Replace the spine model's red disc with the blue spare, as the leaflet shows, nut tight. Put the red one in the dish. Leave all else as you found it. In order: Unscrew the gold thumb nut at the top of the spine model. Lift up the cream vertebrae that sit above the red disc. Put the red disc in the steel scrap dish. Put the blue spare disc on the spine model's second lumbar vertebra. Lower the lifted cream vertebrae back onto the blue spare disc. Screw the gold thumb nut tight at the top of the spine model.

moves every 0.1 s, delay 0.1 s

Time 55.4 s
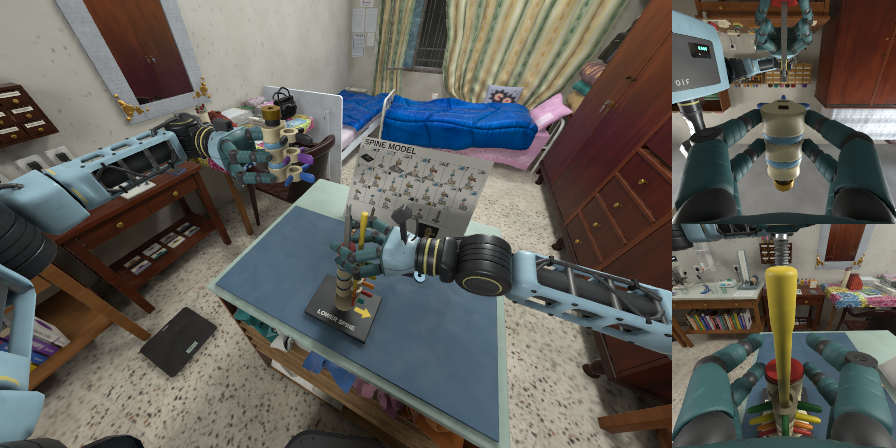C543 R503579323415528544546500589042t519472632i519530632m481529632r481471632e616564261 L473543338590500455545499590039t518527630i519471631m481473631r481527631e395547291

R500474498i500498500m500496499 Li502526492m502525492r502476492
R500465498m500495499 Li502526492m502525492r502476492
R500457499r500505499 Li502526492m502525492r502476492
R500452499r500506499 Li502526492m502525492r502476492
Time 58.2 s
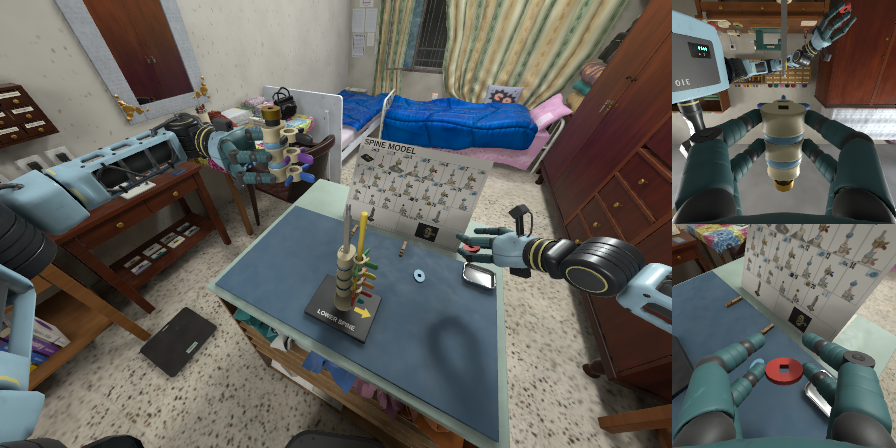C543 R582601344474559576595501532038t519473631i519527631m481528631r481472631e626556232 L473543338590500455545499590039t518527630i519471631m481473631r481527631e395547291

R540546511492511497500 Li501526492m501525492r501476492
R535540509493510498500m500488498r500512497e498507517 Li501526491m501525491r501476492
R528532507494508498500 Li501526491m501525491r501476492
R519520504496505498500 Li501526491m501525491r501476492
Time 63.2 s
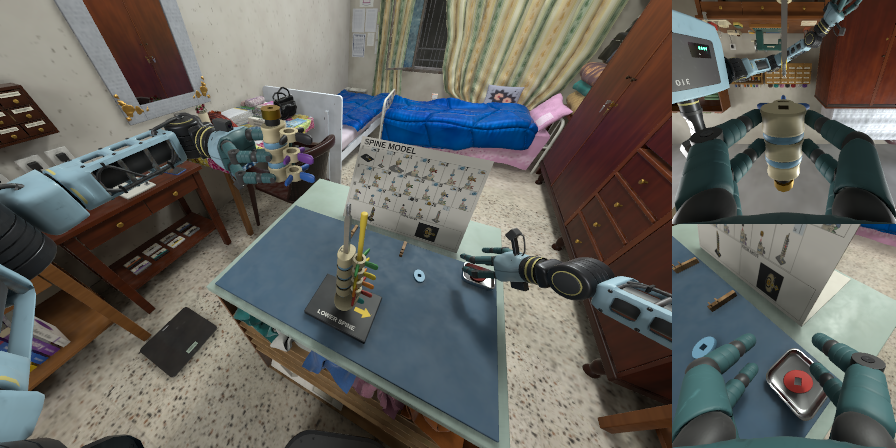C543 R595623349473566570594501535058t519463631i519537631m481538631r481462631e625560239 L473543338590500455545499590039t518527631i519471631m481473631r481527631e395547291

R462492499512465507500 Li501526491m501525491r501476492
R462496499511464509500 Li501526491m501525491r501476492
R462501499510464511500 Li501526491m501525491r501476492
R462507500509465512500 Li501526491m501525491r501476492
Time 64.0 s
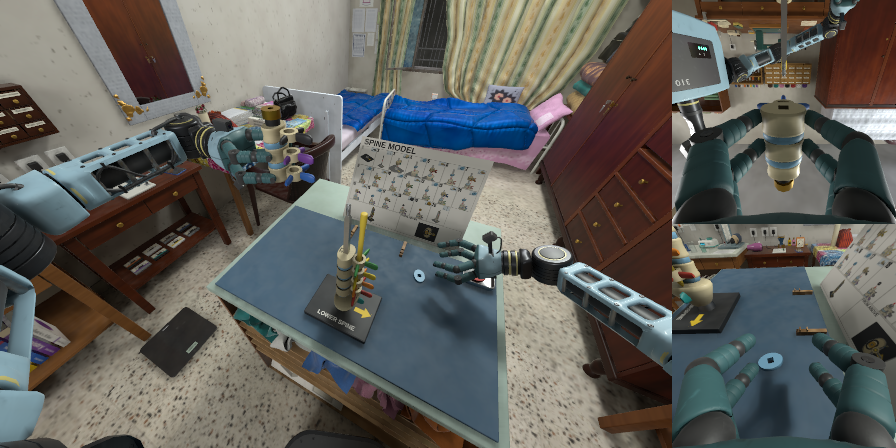C543 R570623348415540536540502592058t519463631i519537631m481537631r481463631e615578255 L473543338590500455545499590039t518527631i519471631m481473631r481527631e394547291

R474513499503477508500 Li501526491m501525491r501476492
R482508498502484505500 Li501526491m501525491r501476492
R490503498501491502500 Li501526491m501525491r501476492
L500499498i501526491m501525491r501476492
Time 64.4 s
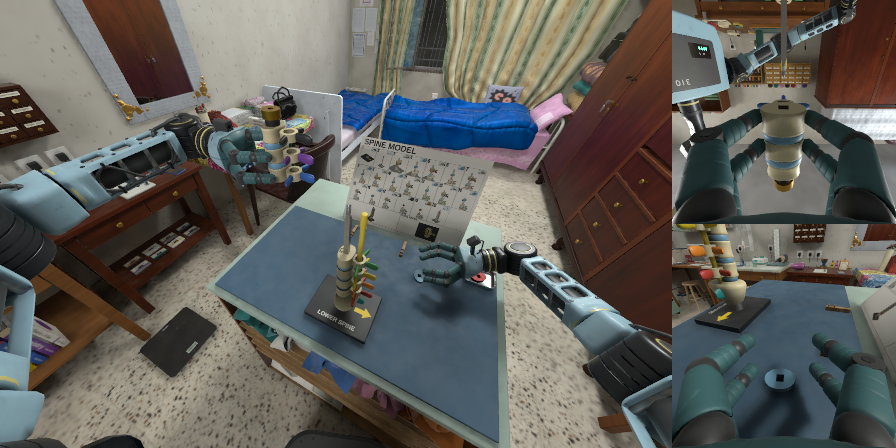C543 R561628347405528511512501599058t519463631i519537631m481537631r481463631e600586270 L473543338590500455545499590039t518527631i519471631m481473631r481527631e395547291

Li501526491m501525491r501476492
Li501526491m501525491r501476492
Li501526491m501525491r501476492
Li501526491m501525491r501476492
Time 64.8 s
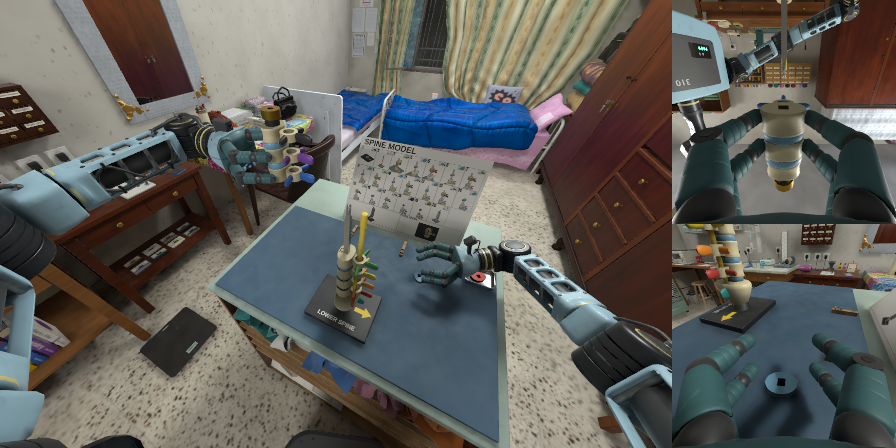C543 R560628347404528508509500600058t519463631i519537631m481537631r481463631e598586272 L473543338590500455545499590039t518527630i519471631m481473631r481527631e394547291

Li501526491m501525491r501476492
Li501526491m501525491r501476492
Li501526491m501525491r501476492
R500500498 Li501526491m501525491r501476492
Li501526491m501525491r501476492
Li501526491m501525491r501476492
R500499498 Li501526491m501525491r501476492
Li501526491m501525491r501476492
R500500498 Li501526491m501525491r501476492
R499505496500504500500 Li501526491m501525491r501476492
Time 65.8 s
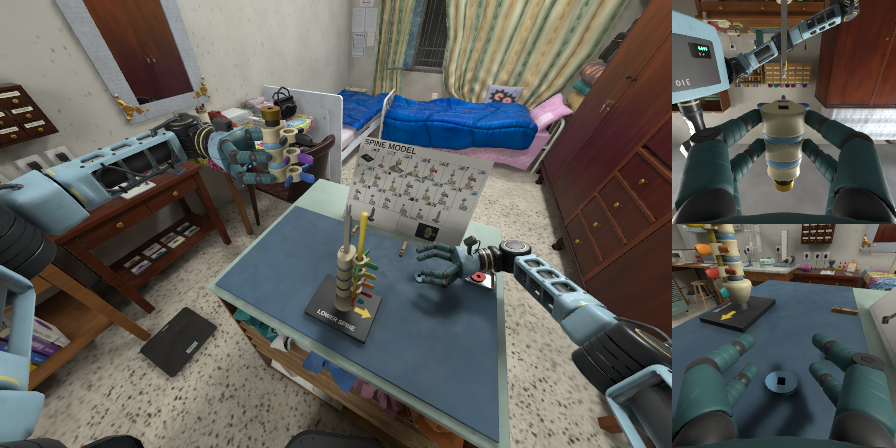C543 R560628347404528508509500600058t519463631i519537631m481537631r481463631e598586272 L473543338590500455545499590039t518527631i519471631m481473631r481527631e395547291

R498512495500507500500 Li501526491m501525491r501476492
R499516494500509500500 Li501526491m501525491r501476492
R499517495501508500500 Li501526491m501525491r501476492
R499514496 Li501526491m501525491r501476492
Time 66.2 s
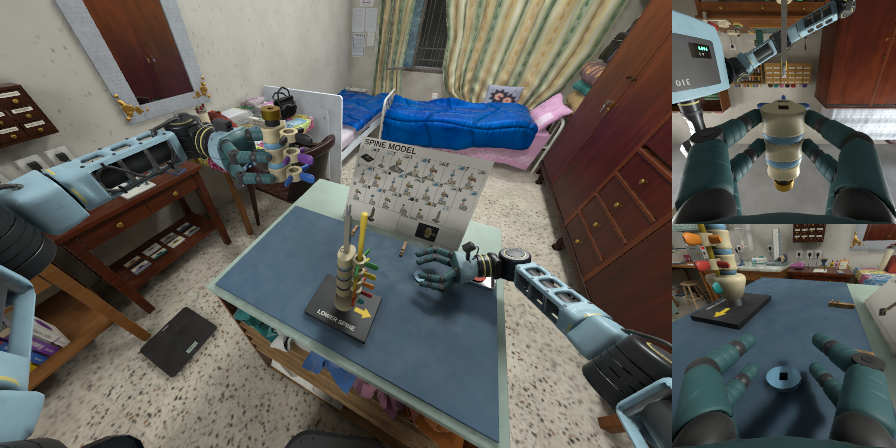C543 R560632346405528515516501599058t519463631i519537631m481537631r481463631e601588268 L473543338590500455545499590039t518527630i519471631m481473631r481527631e395547291

R499510498501503500500e495509497 Li501527491m501525491r501476492
Li501527491m501525491r501476492
Li501526491m501525491r501476492
R500500498
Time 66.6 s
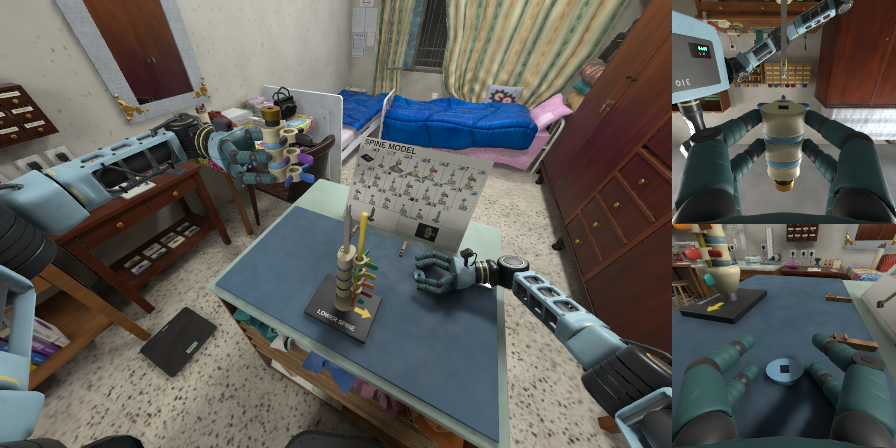C543 R559636346406528519520500598058t519463631i519537631m481537631r481463631e601590266 L473543338590500455545499590039t518527631i519471631m481473631r481527631e395547291

hold
Li501527491m501525491r501476492
Li501527491m501525491r501476492
Rt500505500i500495500m500495500r500505500 Li501526491m501525491r501476492
hold
R500500499500500500500t500505500i500495500m500495500
Rt500505500i500495500m500495500r500505500 Li501527491m501525491r501476492
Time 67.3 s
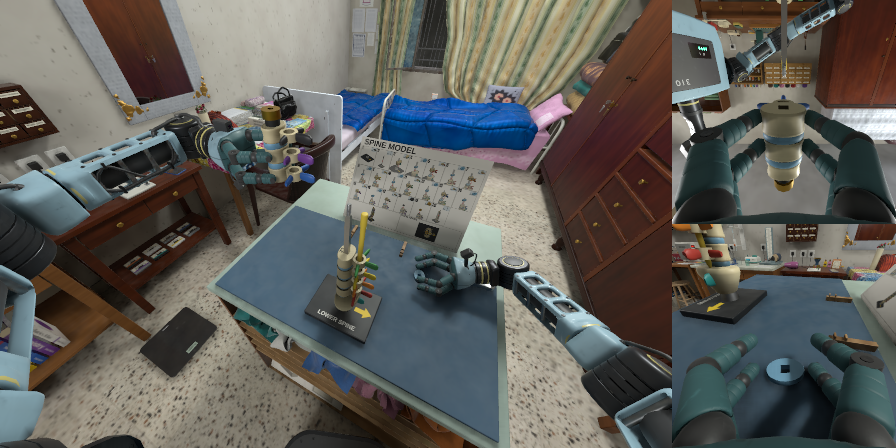C543 R559636346406528519520500598052t519466631i519534631m481535631r481464631e601591266 L473543338590500455545499590039t518527631i519471631m481473631r481527631e395547291

Rt500505500i500495500m500495500r500505500 Li501527491m501525491r501476492
Ri500495500m500495500r500501500 Li501526491m501525491r501476492
Rt500505499i500493499m500493499r500508499
Rt500515496i500477493m500476494r500525494
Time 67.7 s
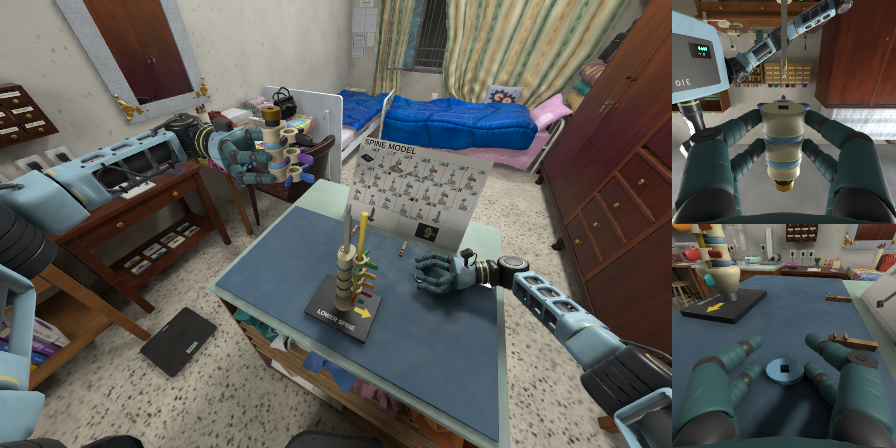C543 R559636346406527519520500598042t519472631i519529631m481531631r481466631e600591266 L473543338590500455545499590039t518527631i519471631m481473631r481527631e395547291

Rt500525491i500464484m500463485r500540485 Li501527491m501525491r501476492
Rt500497501i500504501m500501501r500503501
Rt500488503r500503500 Li501526491m501525491r501476492
R500499499m500503501r500503501
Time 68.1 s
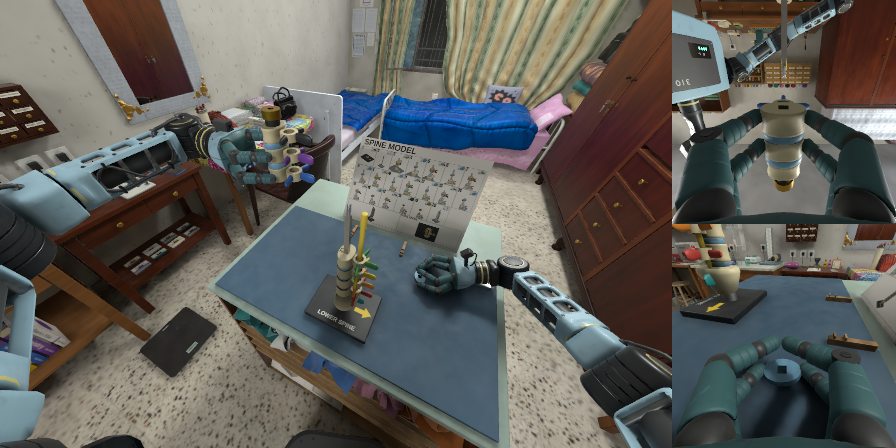C543 R559636346406527519520500598000t519489626i519504623m481525631r481471631e600591266 L473543338590500455545499590039t518527631i519471631m481473631r481527631e395547291

R500498499r500504500
Li501527491m501525491r501476492
Rr500504500
Li501526491m501525491r501476492
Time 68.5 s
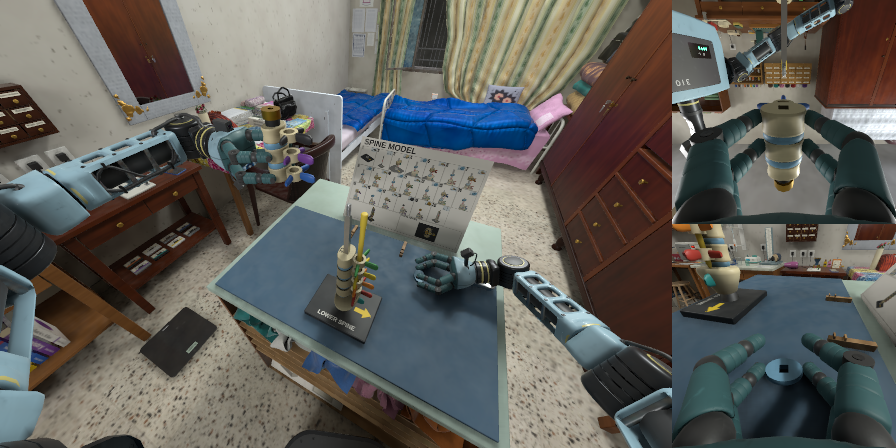C543 R560635346406528519520500598037t519473631i519526631m481529632r481471632e601590266 L473543338590500455545499590039t518527631i519471631m481473631r481527631e395547291

Rm500498499r500504499
Rm500497499
Rr500504499 Li501527491m501525491r501476492
Rm500496499
R499498498m500495499
R499492498 Li501526491m501525491r501476492
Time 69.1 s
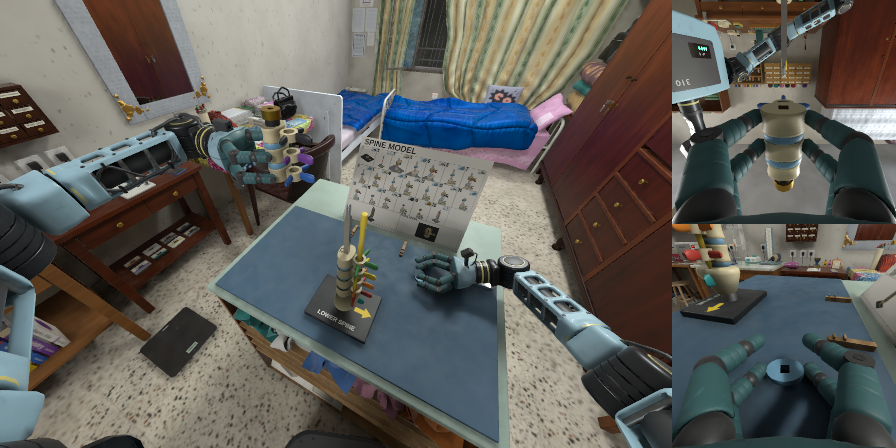C543 R560635346406528519520500598038t519473631i519527631m481530631r481472631e601590266 L473543338590500455545499590039t518527631i519471631m481473631r481527631e395547291

R499485498m500495499
R497475497500501500500m500494499
R494465496500502500500 Li501527491m501525491r501476492
R487453493500504500500r500504499
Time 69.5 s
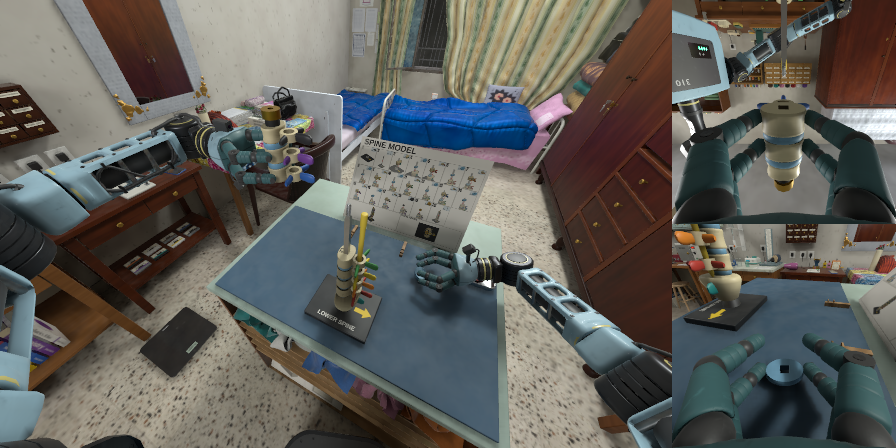C543 R559630346406528520520500598038t519473631i519527631m481529631r481472631e603589264 L473543338590500455545499590039t518527631i519471631m481473631r481527631e395547291

R480442490500506501500m500494499
R474432486500507501500e529476473 Li501526491m501525491r501476492
R470426484500508501500m500493499e527471475
R467422484500509501500r500505499e524468479
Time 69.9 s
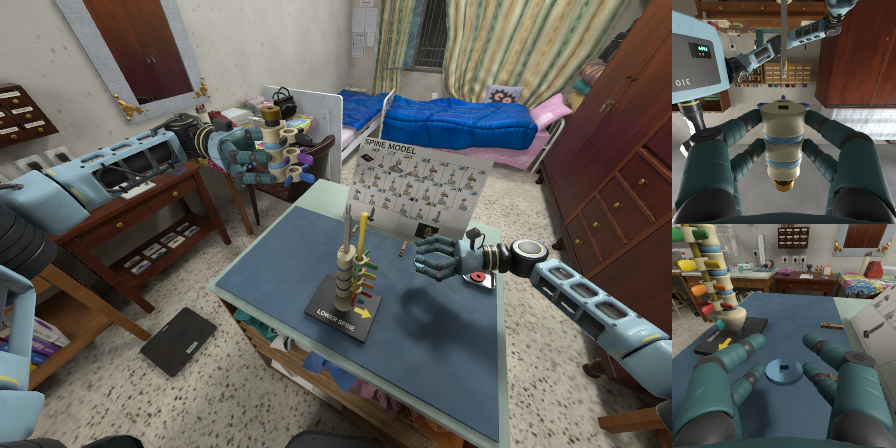C543 R552611344408528526527500596038t519473631i519527631m481529631r481472631e612584255 L473543338589500455545499589039t518527630i519471631m481473631r481527631e394547291

R466421484500509501500e519469484 Li501527491m501525491r501476492
R466421484500509501500e515469489
R466422484501509501500r500506499
R465423483501508501500 Li501526491m501525491r501476492
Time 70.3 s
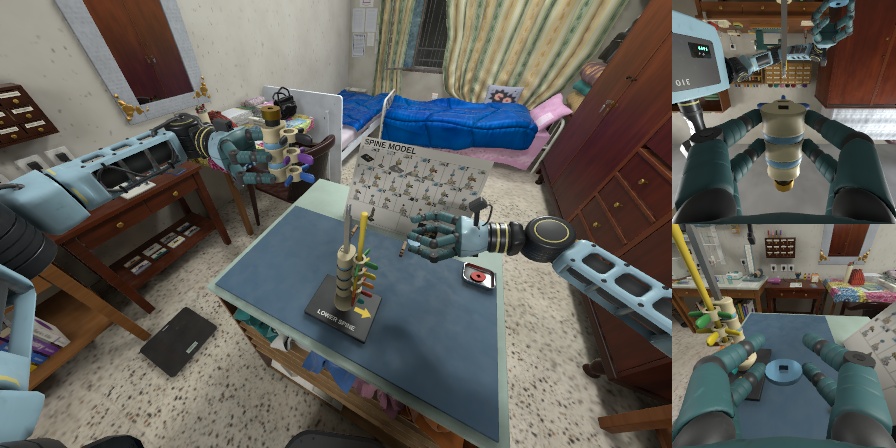C543 R541586339411529536537500593038t519473631i519527631m481528631r481471631e620573249 L473543338589500455545499589039t518527631i519471631m481473631r481527631e395547291

R463426483501508501500m500493500
R460431481501506501500r500507499
R457437480500505501500 Li501527491m501525491r501476492
R454444479m500493499r500507498
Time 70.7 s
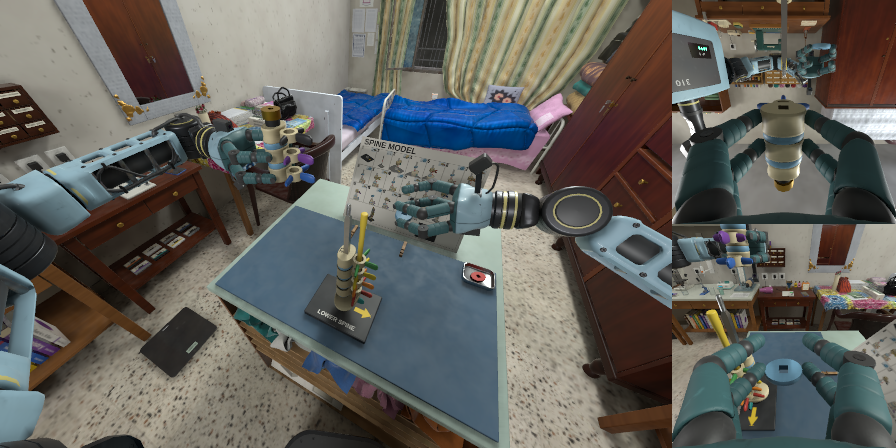C543 R529562334415528544546499589038t519473631i519527631m481528632r481471631e622564250 L473543338589500455545499589039t518527630i519471631m481473631r481527631e395547291

R452451479500502501500
R454461480e488482530
R458470481m500493498r500508498e488482527
R465482484r500508499
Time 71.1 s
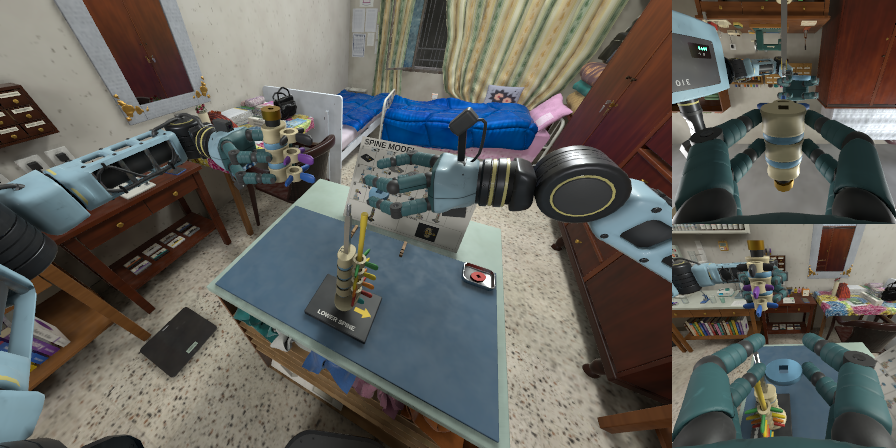C543 R514546327416528546548500588038t519473631i519527631m481528632r481472631e619558258 L473544338589500455545499589039t518527631i519471631m481473631r481527631e395547291

R472491486
R480497490
R486499492
R492500495
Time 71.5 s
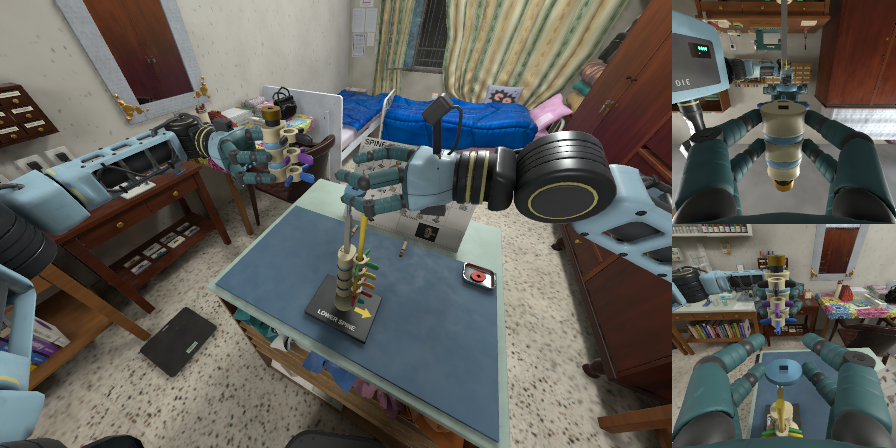C543 R505543324416528546548500588038t519473631i519527631m481528631r481472631e615554265 L473543338590500455545499590039t518527631i519471631m481473631r481527631e395547291

Rm500492498r500509499
R499500498
R500500498
Rr500509498
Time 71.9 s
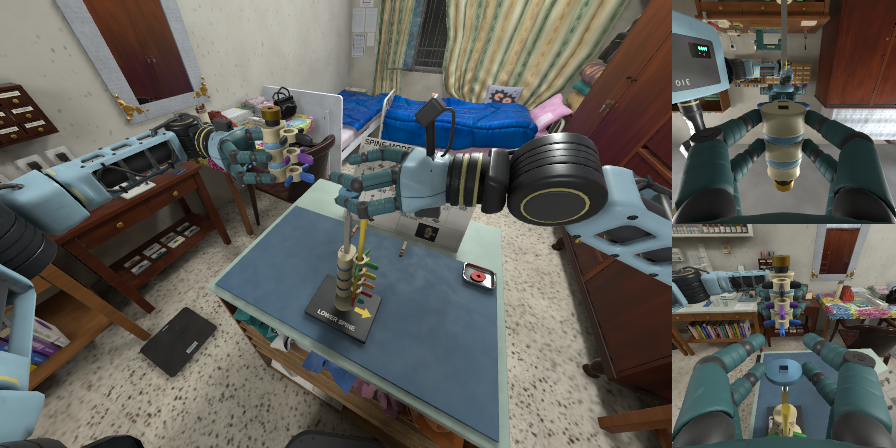C543 R503543323416528546548500588038t519473631i519527631m481528631r481472632e614554266 L473543338590500455545499590039t518527631i519471631m481473631r481527631e395547291

Rm500492498
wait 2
R500502499500499500500
R500506500500498500500
R500509500500496500500
R500511501500496500500m500491498
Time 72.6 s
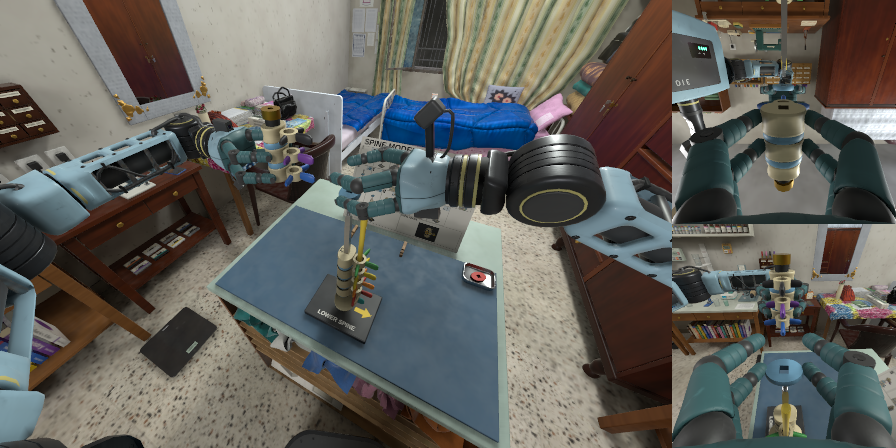C543 R503544323415528545547500588038t519473631i519527631m481528631r481472631e614554266 L473543338590500455545499590039t518527631i519471631m481473631r481527631e395547291

R501511500
R500512499500498500500
R500512498r500509497
R500513498
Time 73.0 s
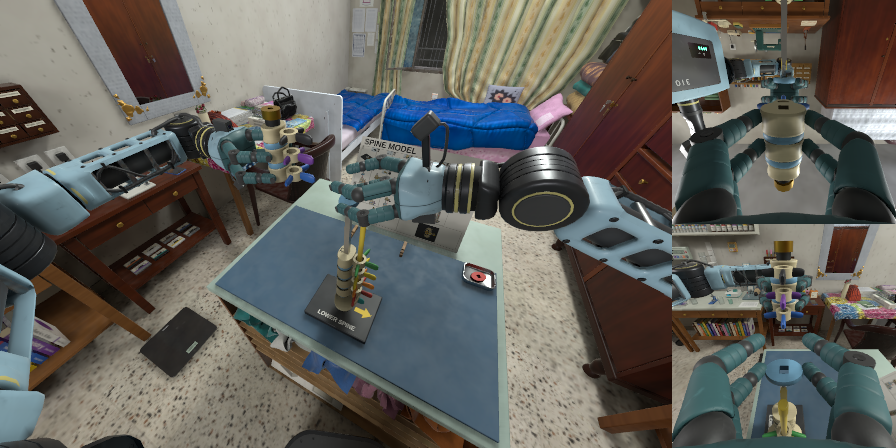C543 R503548323413528542544500590038t519473631i519527631m481528631r481472631e615556266 L473543338590500455545499590039t518527631i519471631m481473631r481527631e395547291

R501514499
R501515499m500490498
R500517499
R500518499r500510498
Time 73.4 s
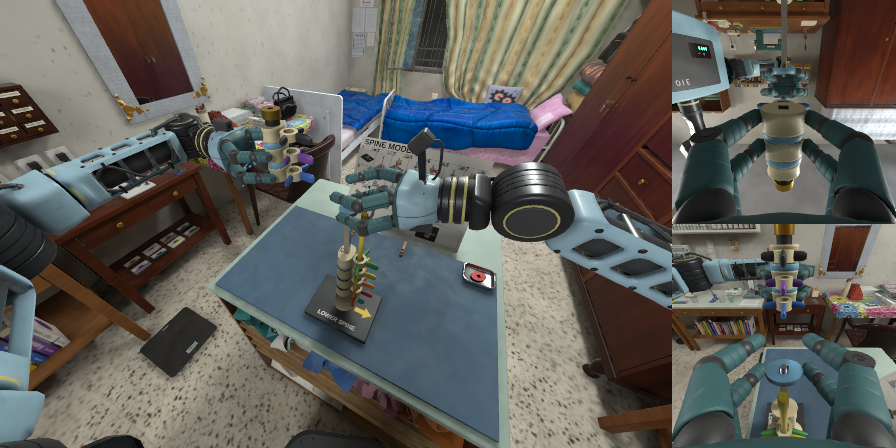C543 R503553323413528541543500590038t519473631i519527631m481528631r481472631e615558265 L473543338590500455545499590039t518527631i519471631m481473631r481527631e395547291

R500522498
R500525498
R501531498m500490497
R500534499
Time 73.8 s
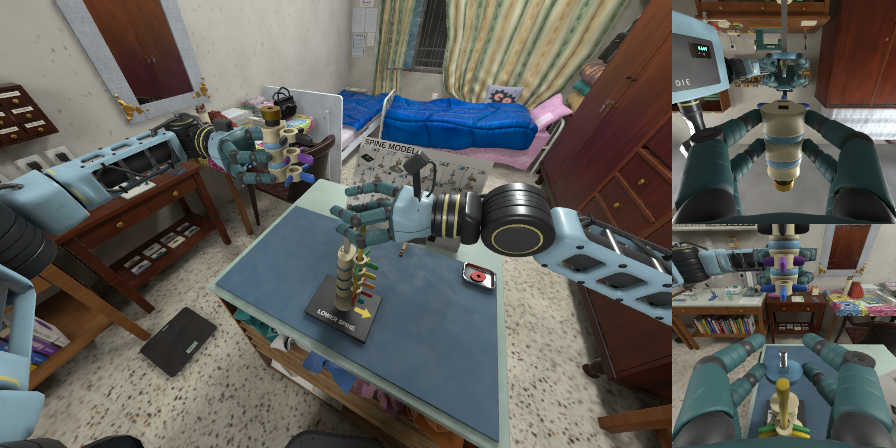C543 R503560323413528541543500590038t519473631i519527631m481528631r481472631e616561264 L473543338590500455545499590039t518527631i519471631m481473631r481527631e395547291

R500535499e502510495
R500534498m500490498r500510499
R501529498
R501524498
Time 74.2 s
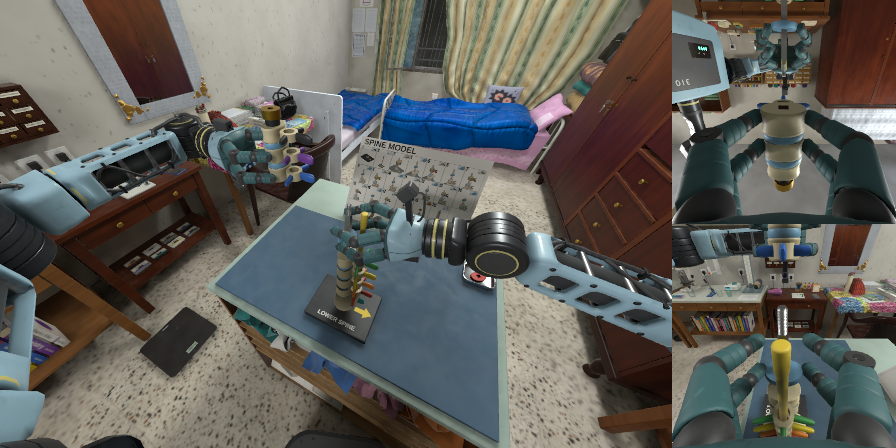C543 R503571324413528541543500590038t519473631i519527631m481528631r481472631e616565262 L473543338590500455545499590039t518527631i519471631m481473631r481527631e395547291

R500516499r500511498
R500510499t500494500i500507500m500496499r500504499
R500505499t500488500i500512500m500504500r500497499
Rm500506500r500495499
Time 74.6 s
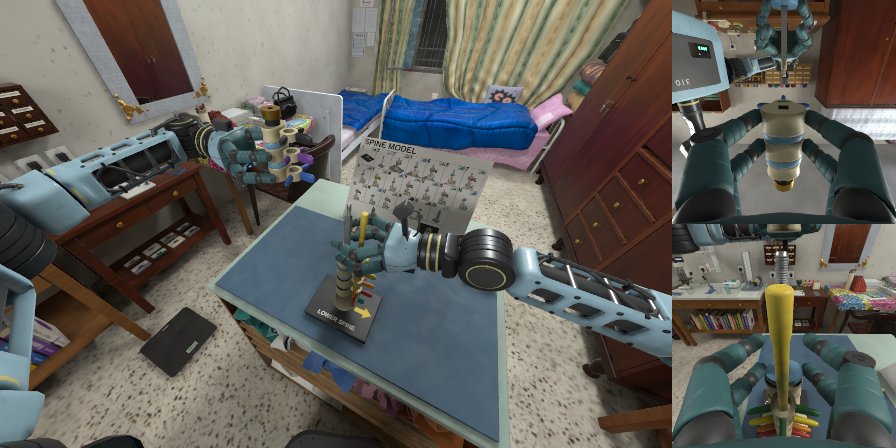C543 R503578324413528541543500590040t519472631i519528631m481528631r481472631e616567261 L473543338590500455545499590039t518527631i519471631m481473631r481527631e395547291

Rm500507500r500494499
Rm500508500r500493500
Rm500507500r500493500
hold
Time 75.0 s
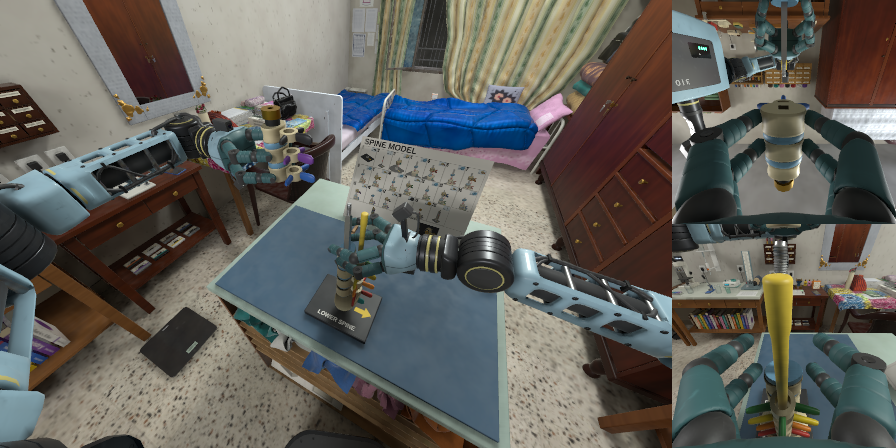C543 R503578324413528541543500590061t519461631i519538631m481534631r481466631e616567261 L473543338590500455545499590039t518527631i519471631m481473631r481527631e395547291

hold
hold
hold
R504497495
R509495492
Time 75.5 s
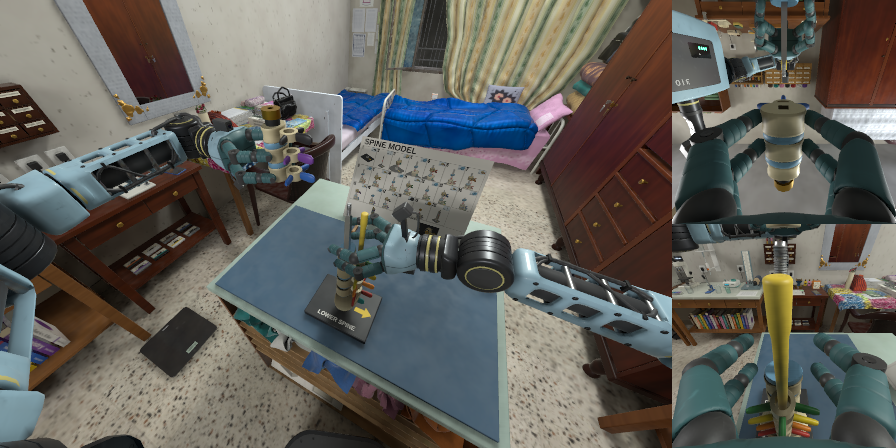C543 R503578324413528541543500590062t519461631i519539631m481539631r481461631e616567261 L473543338590500455545499590039t518527631i519471631m481473631r481527631e395547291

R516493489
R522492488501499500500 L502499497
R529491488500497500500 L510499494
R533490489500496500500 L519499489
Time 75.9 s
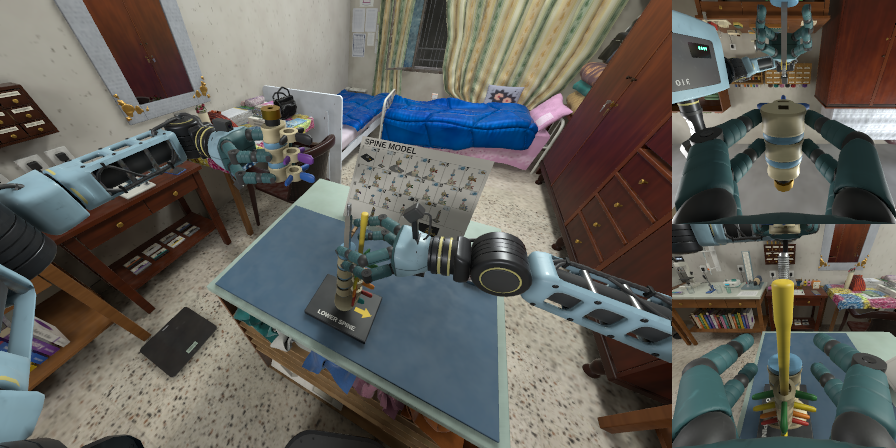C543 R507577321413528541543500590062t519461631i519539631m481539631r481461631e619565256 L473543338590500455545499590039t518527631i519471631m481473631r481527631e395547291

R538490493500498501500 L529499484
R542490499500501501500 L535499481
R545490507501505501500 L539499479
R546491513500508500500 L540499478
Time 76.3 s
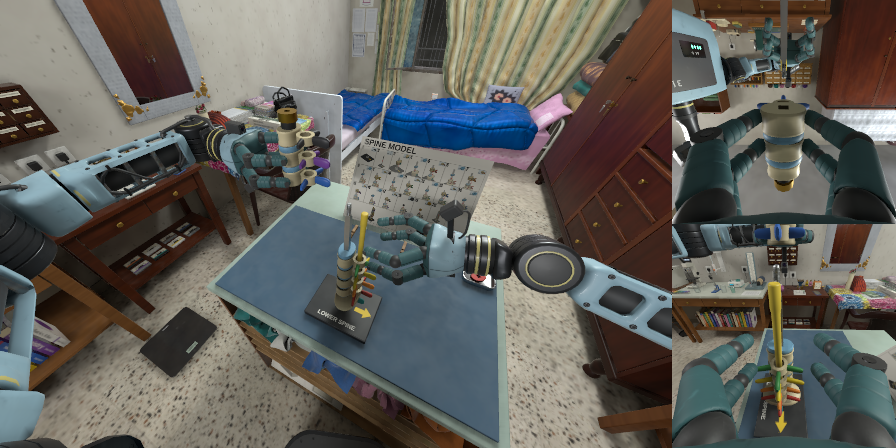C543 R519574319412528540541500591062t519461631i519539631m481539631r481461631e623562245 L481543334589500455545499589039t518527631i519471631m481473631r481527631e395547291

R546492517500511500500 L539500479
R546493518500512500500 L537500480e508495506
R544493518500513500500 L532500483e508496506
R541493517500512500500 L526500485
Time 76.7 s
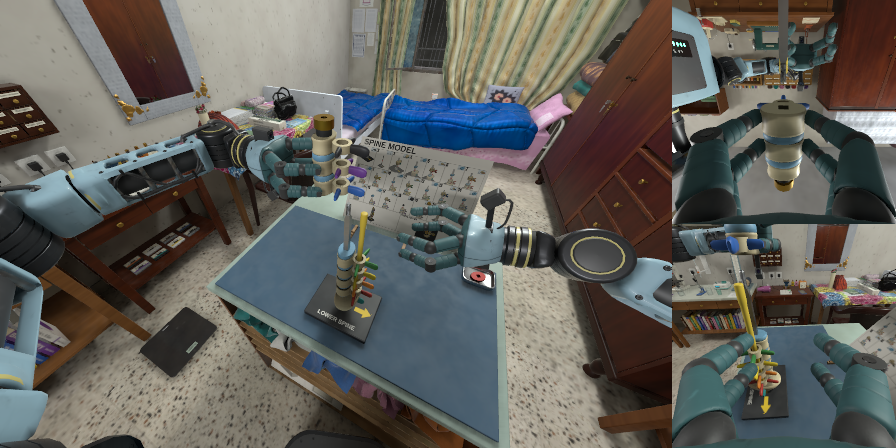C543 R535571324417528549551500586062t519461631i519539631m481539631r481461631e625558235 L494543328589500455545499589039t518527631i519471631m481473631r481527631e396547293

R534494514500510500500 L518500489
R526496510501508500500 L511501492
R515498505 L505500496
hold
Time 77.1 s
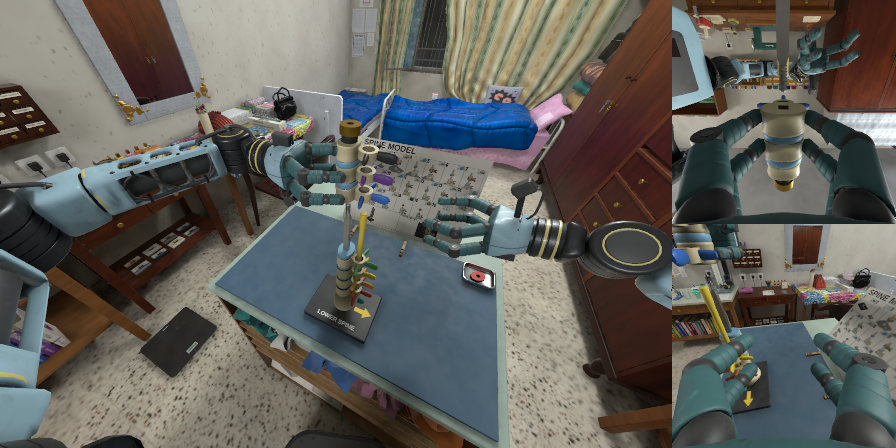C543 R547569330423527558561500580062t519461631i519539631m481539631r481461631e626555231 L501544324589500455545499589039t518527631i519471631m481473631r481527631e398546294

hold
hold
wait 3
L498499499
hold
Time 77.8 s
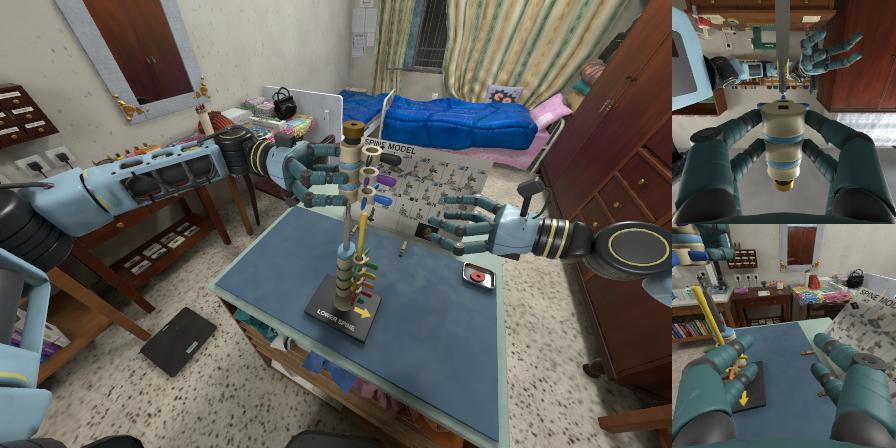C543 R549569331425527560562500578062t519461631i519539631m481539631r481461631e626554230 L502544324590500455545499590039t518527631i519471631m481473631r481527631e398546294

hold
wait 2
L499501498
L500503498
L500505498
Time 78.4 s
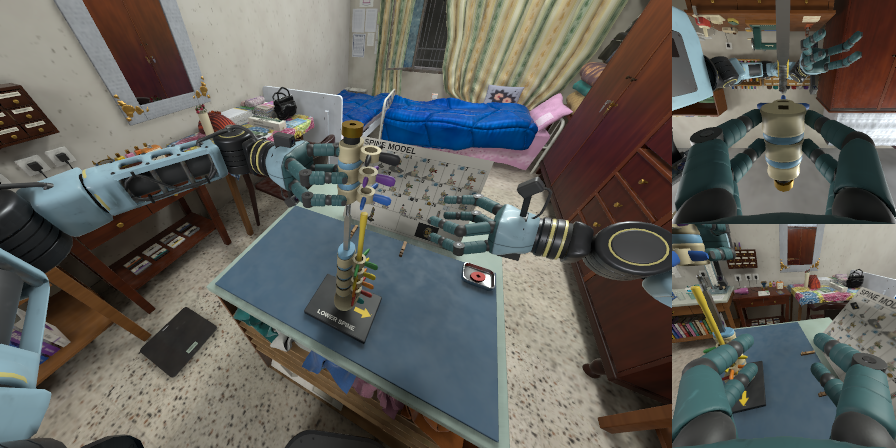C543 R549569331425527560562500578062t519461631i519539631m481539631r481461631e626554230 L502544324590500455545499590039t518527631i519471631m481473631r481527631e398546294

L500506498
L499506498
L499507498
L499506499
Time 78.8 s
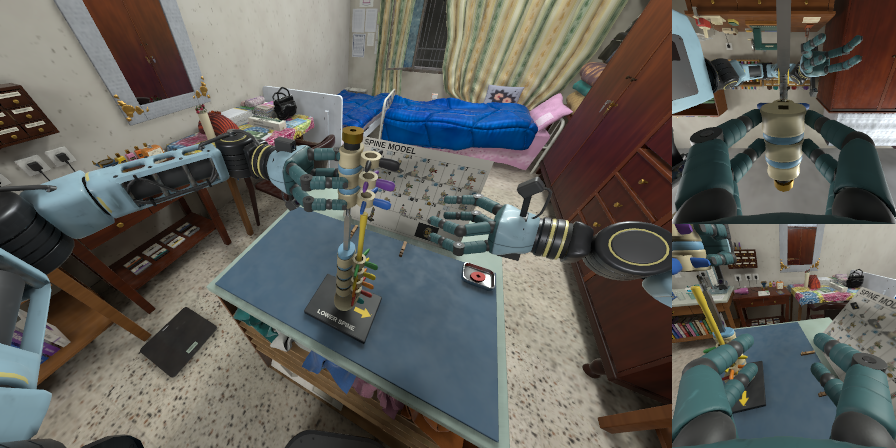C543 R549569331425527560562500578062t519461631i519539631m481539631r481461631e626554230 L502546324589500455545499589039t518527630i519471631m481473631r481527631e398547294

L499506499
L499506499
L499507499
L499507499
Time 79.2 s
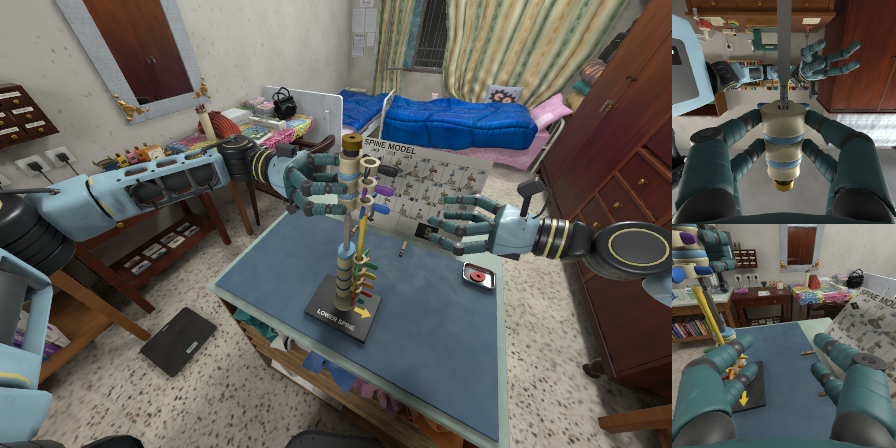C543 R549569331425527560562500578062t519461631i519539631m481539631r481461631e626554230 L502548324590500455545499590039t518527630i519471631m481473631r481527631e398548294

L499506499
L500506499
L500506498
L500506498
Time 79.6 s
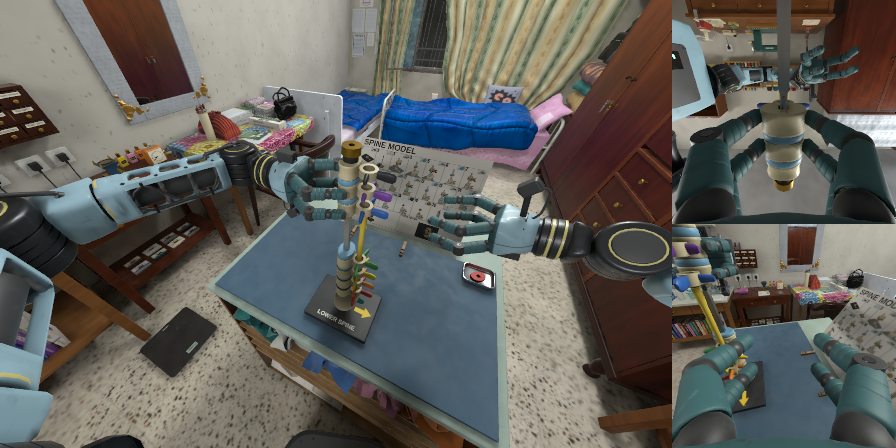C543 R549569331425527560562500578062t519461631i519539631m481539631r481461631e626554230 L502551324590500455545499590039t518527631i519471631m481473631r481527631e398549294

L499506498t500486497i501527490m501525491r501476492
L499506499
L499506499
L499507499
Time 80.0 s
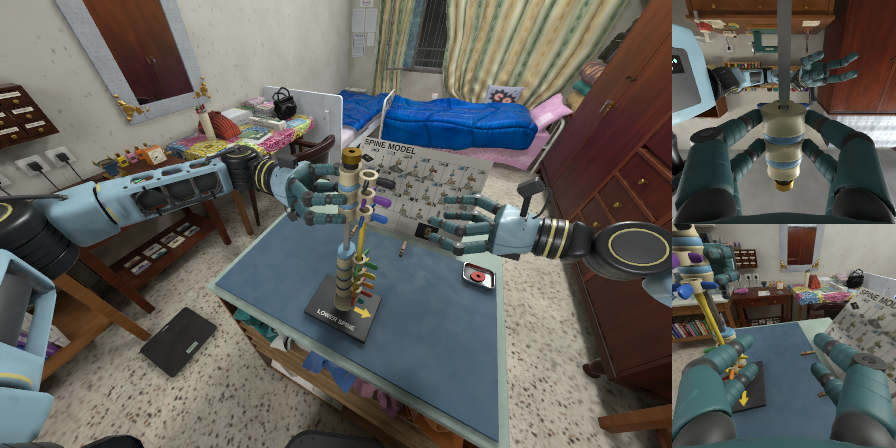C543 R549569331425527560562500578062t519461631i519539631m481539631r481461631e626554230 L502553324590500455545499590039t518527631i519472631m481473631r481527631e398550294

L499507499t500484496i501525491m501525491r501476492
L499506499
hold
hold
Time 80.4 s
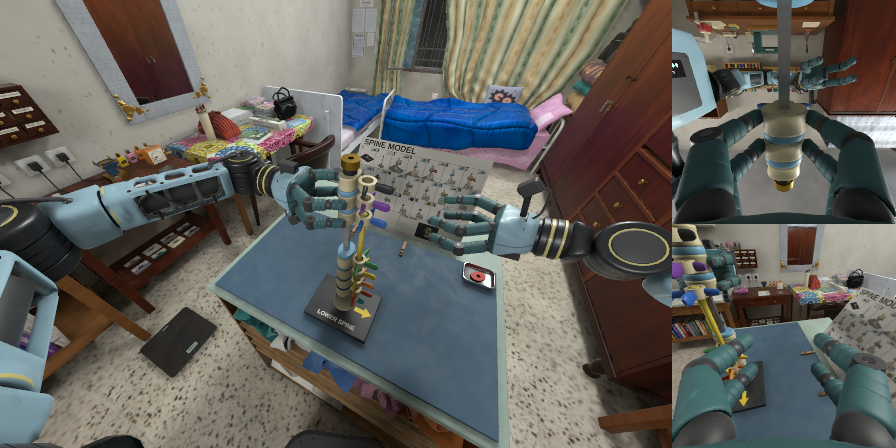C543 R549569331425527560562500578062t519461631i519539631m481539631r481461631e626554230 L502555324589500455545499589039t518528631i519472630m481473631r481527631e398551295

hold
L499506499
L499512499
L499520499
